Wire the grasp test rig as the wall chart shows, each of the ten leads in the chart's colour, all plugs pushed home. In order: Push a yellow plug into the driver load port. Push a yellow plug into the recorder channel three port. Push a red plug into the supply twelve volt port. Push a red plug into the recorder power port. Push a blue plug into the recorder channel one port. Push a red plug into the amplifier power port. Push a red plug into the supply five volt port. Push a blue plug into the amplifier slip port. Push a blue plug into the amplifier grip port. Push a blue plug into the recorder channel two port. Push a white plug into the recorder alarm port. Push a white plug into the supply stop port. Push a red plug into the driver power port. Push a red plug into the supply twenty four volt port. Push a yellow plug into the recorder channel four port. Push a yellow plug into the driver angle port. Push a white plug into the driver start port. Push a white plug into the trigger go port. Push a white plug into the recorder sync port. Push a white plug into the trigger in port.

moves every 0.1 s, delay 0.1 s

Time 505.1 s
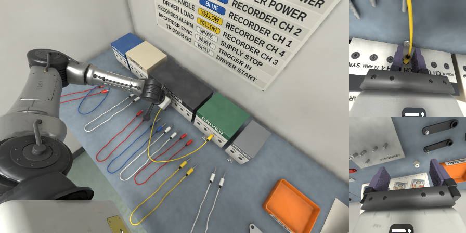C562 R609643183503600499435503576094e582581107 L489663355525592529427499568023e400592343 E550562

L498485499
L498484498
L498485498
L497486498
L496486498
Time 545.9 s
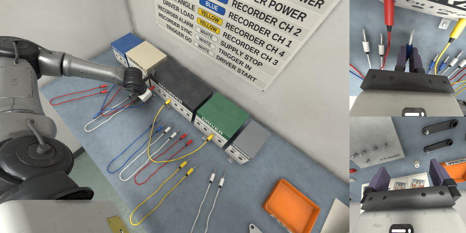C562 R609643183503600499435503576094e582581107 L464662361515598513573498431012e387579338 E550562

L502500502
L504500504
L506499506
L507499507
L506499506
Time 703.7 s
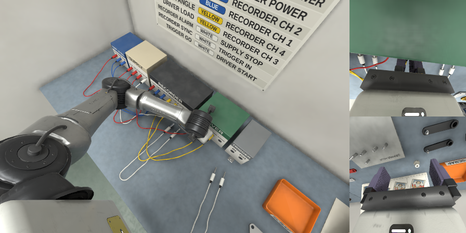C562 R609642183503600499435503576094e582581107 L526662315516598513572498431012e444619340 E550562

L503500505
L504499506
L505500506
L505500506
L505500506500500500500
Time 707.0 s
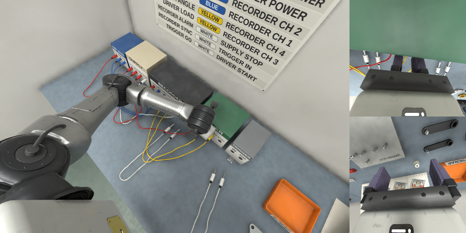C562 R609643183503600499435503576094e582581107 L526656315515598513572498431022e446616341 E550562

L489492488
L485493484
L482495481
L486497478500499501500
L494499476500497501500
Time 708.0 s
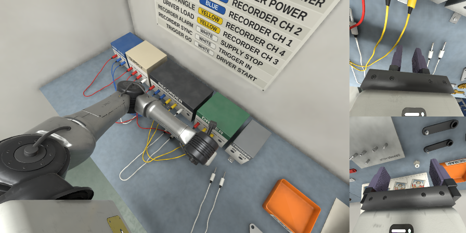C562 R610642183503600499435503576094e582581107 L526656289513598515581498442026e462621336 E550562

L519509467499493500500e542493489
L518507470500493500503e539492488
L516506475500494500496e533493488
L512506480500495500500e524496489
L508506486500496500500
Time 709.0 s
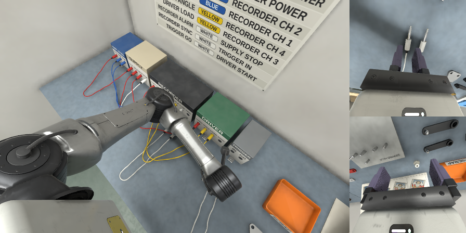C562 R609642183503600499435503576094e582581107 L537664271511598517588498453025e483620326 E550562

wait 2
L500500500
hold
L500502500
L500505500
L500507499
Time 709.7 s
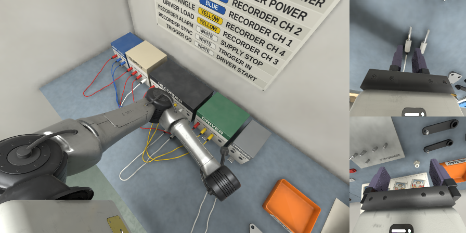C562 R609642183503600499435503576094e582581107 L537666271511598517588498453025e482620326 E550562

L500508499
L500509500
L500510500
L500509500
L500508500
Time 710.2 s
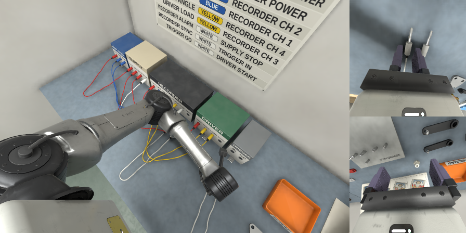C562 R609642183503600499435503576094e582581107 L537671271511598517588498453025e481622325 E550562

L500506500
hold
hold
hold
L500499500500499500475
hold
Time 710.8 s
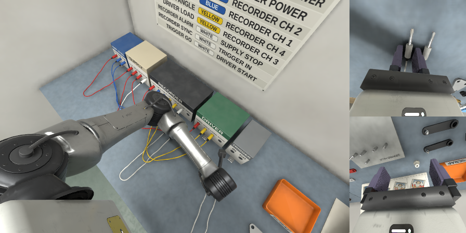C562 R609642183503600499435503576094e582581107 L537673271511598517589498454025e481623325 E550562

hold
hold
hold
hold
hold
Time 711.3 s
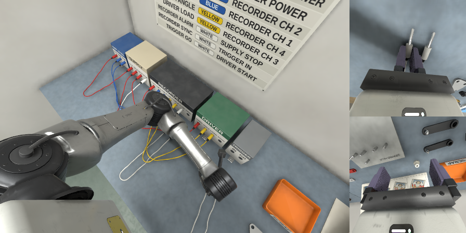C562 R609642183503600499435503576094e582581107 L537672271511598517589498454013e481623325 E550562

hold
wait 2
L500497501
L500492502
L499488503
L498486503
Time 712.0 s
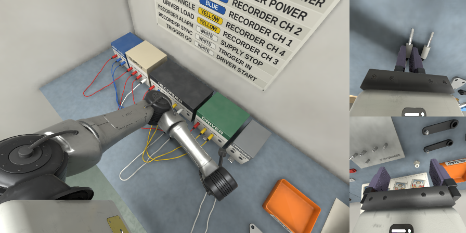C562 R609642183503600499435503576094e582581107 L537669272511598517589498454012e481622326 E550562

L497487504500501500500
L497489507500502500500
L495491513500505500500
L492493518500508500500
L490495522500511500500
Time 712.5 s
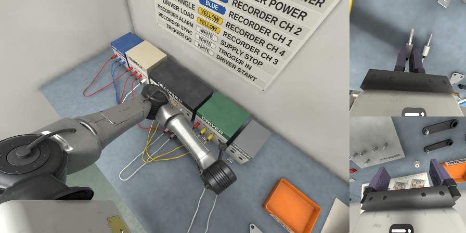C562 R609642183503600499435503576094e582581107 L534664277512598516585498447012e477617332 E550562

L489496525500512500500e479483521
L490497524500511500500
L492498520500509500500
L495499513500507501500
L499500509500504501500
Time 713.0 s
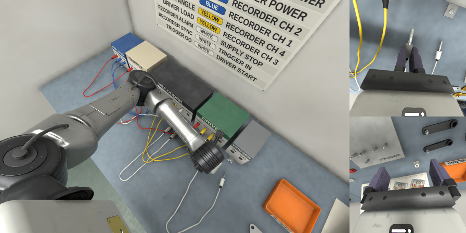C562 R609643183503600499435503576094e582581107 L529662289515598513574498432012e467610340 E550562

L503499507500502500500
L504499507
L505499507
L506499506
L506499505
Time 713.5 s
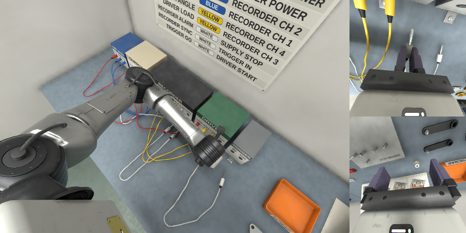C562 R609643183503600499435503576094e582581107 L532662292515598513572498431012e467609341 E550562

L505500505
L503500503
hold
hold
L502500502
L504501504
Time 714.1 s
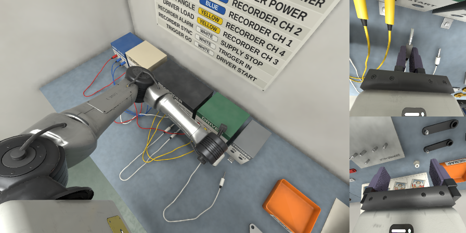C562 R609643183503600499435503576094e582581107 L533662294515598513572498431012e467608341 E550562

L506501506
L508500506
L507499506
L506500506
L504500505
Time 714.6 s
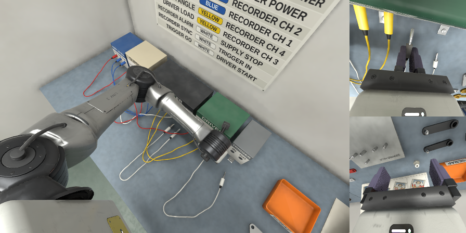C562 R609643183503600499435503576094e582581107 L537662297515598513572498431012e468608341 E550562

L504499504
L503499503
L502500503
L502501503
L502500503
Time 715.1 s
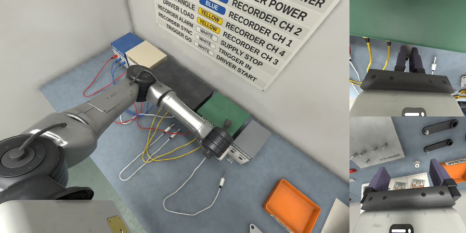C562 R609643183503600499435503576094e582581107 L538662299515598513572498431012e468607341 E550562

L503500502
L503500502
hold
L501500501
hold
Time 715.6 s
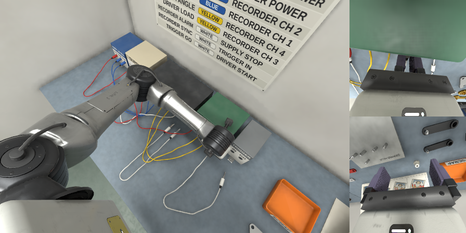C562 R609643183503600499435503576094e582581107 L539662300515598513572498431012e468607341 E550562

L500500500
L500500500
L501500501
L503501503
L504501504
L504501504
L504501504
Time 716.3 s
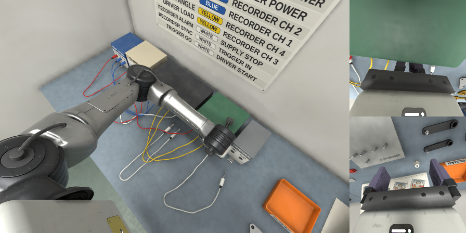C562 R609643183503600499435503576094e582581107 L540662301515598513572498431012e469607341 E550562

L504500504
L504500504
L504500505
L505500505e502496501
L506500506
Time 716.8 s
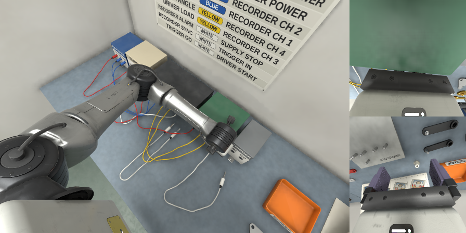C562 R611639178503600498435503576094e584578102 L543659297515598513572498431012e471603336 E550562

L507500507
L508500508
L507500508
L507500507
hold
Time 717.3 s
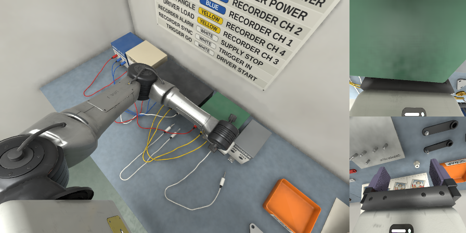C562 R611639178503600498435503576094e584578102 L545659299514598512572498431012e472602336 E550562

hold
hold
L503500503
L502500502
L501500500
L500500499
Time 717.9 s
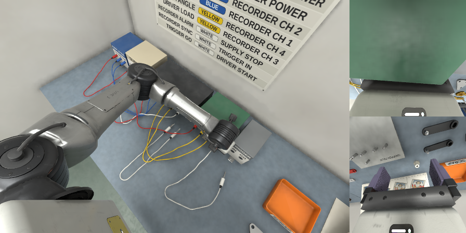C562 R611639178503600499435503576094e584578102 L545659299514598513572498431012e472602336 E550562

L500500499500500499500
hold
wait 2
L500500499500500500514
L500500499500500500510
hold
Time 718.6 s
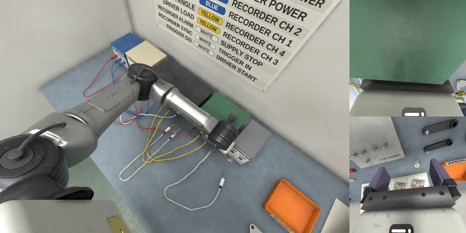C562 R609643183503600499435503576094e582581107 L544662304515598513573498431012e470606341 E550562

hold
hold
hold
L499499500
L498496498
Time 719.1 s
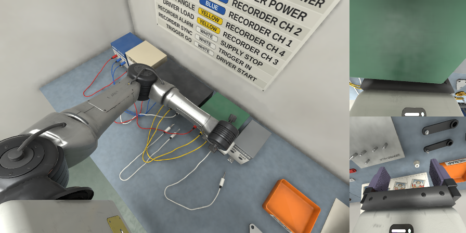C562 R609643183503600499435503576094e582581107 L543662304515598513572498431022e470606341 E550562

L497493497
L497489497
L497487496
L495488494
L493491493
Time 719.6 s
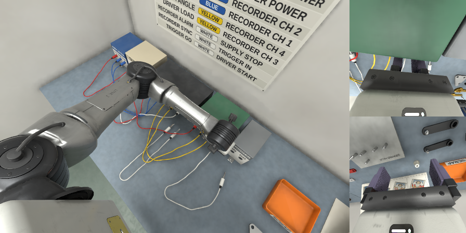C562 R609643183503600499435503576094e582581107 L541656302515598513572498431022e469604342 E550562

L489492490
L485492485500500500505
L482494481
L484496478500499500500
L493500476500497500500e512505493
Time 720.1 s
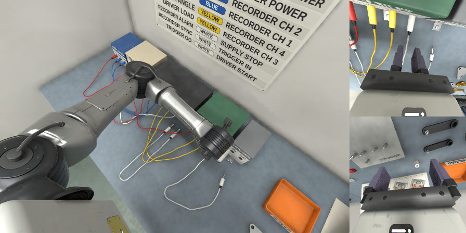C562 R609643183503600499435503576094e582581107 L534652293516598513573497432022e469605342 E550562

L503505474500494500505
L512510471500491500497
L517513469500489501500
L519512468500489500500
L518510470500490500507
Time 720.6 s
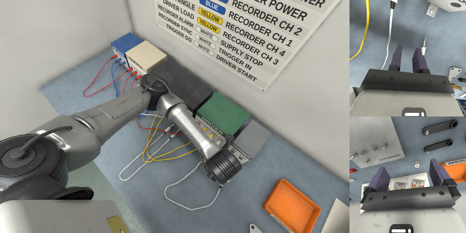C562 R609643183503600498435503576094e582581107 L540657277513598515583498445027e483612331 E550562

L515509475500491500500
L512509480500493500500
L508509487500495500500
L505509493500497499500
L503509497
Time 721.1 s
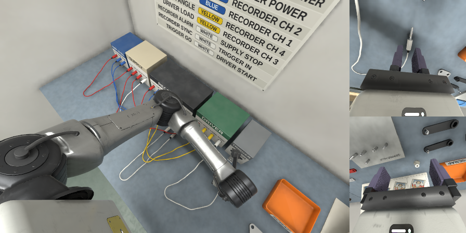C562 R609642183503600499435503576094e582581107 L546662267511598517590498456024e491618322 E550562

L501508498
L501508498
L501508499
L500509499
L500510499
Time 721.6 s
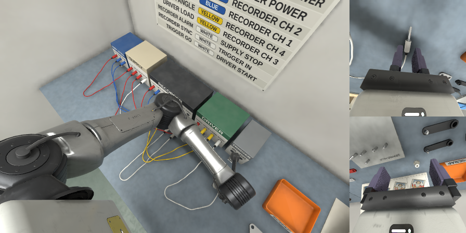C562 R609643183503600499435503576094e582581107 L546667266511598517590498456024e490620320 E550562

L500510500
L499509500
L499509500
L499508500
L500504501
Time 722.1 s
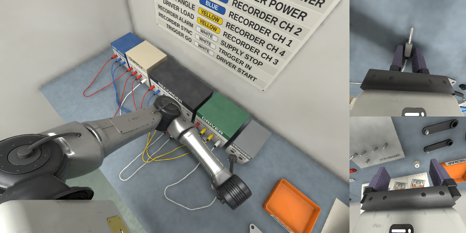C562 R609643183503600499435503576094e582581107 L546672266511598517590498455024e489622319 E550562

L500501501
hold
hold
L500501500
L501501500500499500476
Le502497501
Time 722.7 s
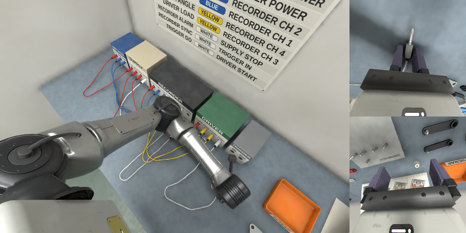C562 R609643183503600499435503576094e582581107 L546673266511598517590498456024e489622319 E550562

hold
hold
hold
hold
hold
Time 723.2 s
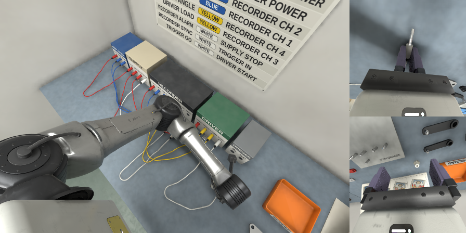C562 R609643183503600499435503576094e582581107 L546673266511598517590498456012e490622320 E550562

hold
L500496500
L501491500
L501487501
L500485502500501501500
L500487503500503501500
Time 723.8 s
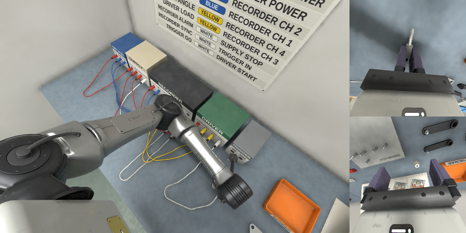C562 R609643183503600499435503576094e582581107 L547669267511598517590498456012e491619321 E550562

L501489504500505500500
L502492505500509500500
L503494506500512500500
L503495506500513500500
L502495506500512500500
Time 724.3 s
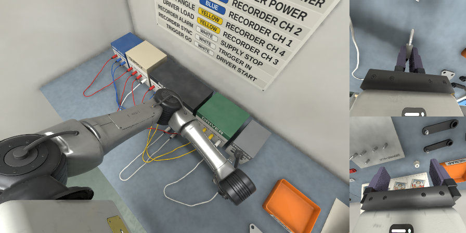C562 R609643183503600499435503576094e582581107 L548664269513598515582498443012e490615324 E550562

L502497506500510500500
L503498505499508500500
L504498504
L505499504500501500500
L506500506
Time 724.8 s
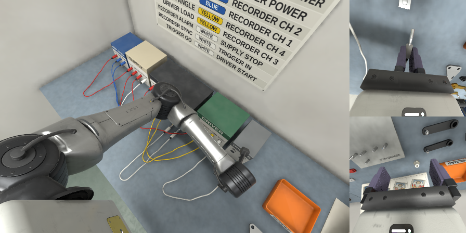C562 R609643183503600499435503576094e582581107 L549662272515598513573498432012e490612327 E550562

L506500506
L506500506
L506500505
hold
hold
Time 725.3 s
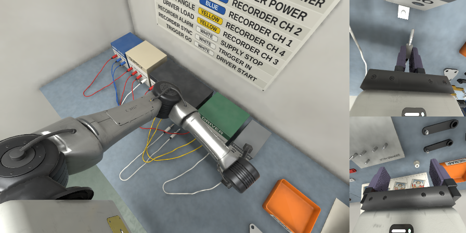C562 R609643183503600499435503576094e582581107 L552662275515598513573498432012e490611327 E550562

L500500500
hold
hold
L501500502
L502500504
L505500506500501500500
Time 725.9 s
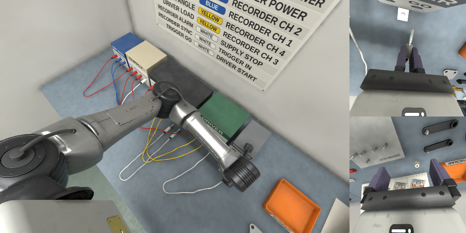C562 R609643183503600499435503576094e582581107 L553662276515598513573498431012e490611327 E550562

L506500508
L506500508
L505500506
L504500504
L504500504
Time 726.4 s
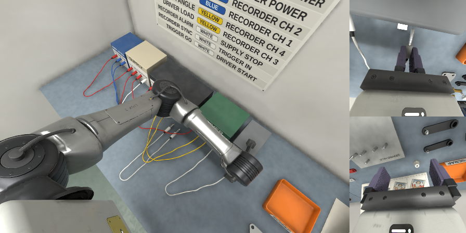C562 R609643183503600499435503576094e582581107 L556662280515598513572498431012e490610328 E550562

L503500503
L502499503
L502500502
L502500502
L502500502
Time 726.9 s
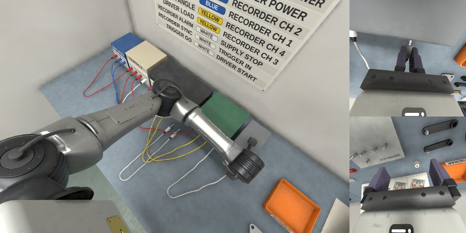C562 R609643183503600499435503576094e582581107 L557662281515598513572498431012e490610328 E550562

L503500502
L503500502
L502500503
hold
hold
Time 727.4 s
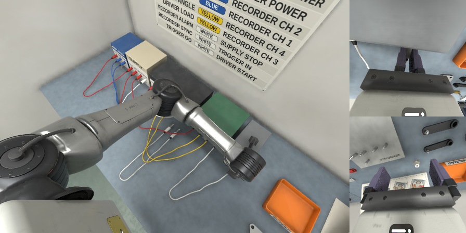C562 R609643183503600499435503576094e582581107 L558662282515598513572498431012e490609328 E550562

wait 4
L499501500
hold
hold
L500500502
L502500503
L503500504
L503501505
